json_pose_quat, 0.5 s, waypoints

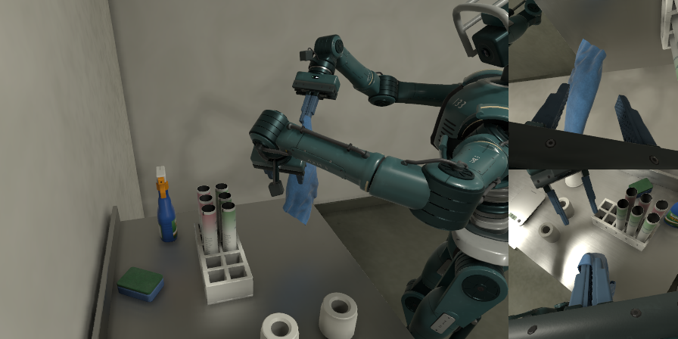R 456 244 364, -1 65 -76, 100 1 0, 2. L 434 396 273, 11 -63 -77, 98 18 0, 60. Camera 131 1067 668, 45 -77 -46, -86 -50 0
{"right": {"position": [0.456, 0.244, 0.364], "rotation": [0.248, -0.660, -0.666, -0.243], "gripper": 0.002}, "left": {"position": [0.434, 0.396, 0.273], "rotation": [0.259, 0.602, 0.723, -0.218], "gripper": 0.060}}

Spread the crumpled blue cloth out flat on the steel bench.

{"right": {"position": [0.456, 0.245, 0.364], "rotation": [0.247, -0.663, -0.663, -0.244], "gripper": 0.000}}
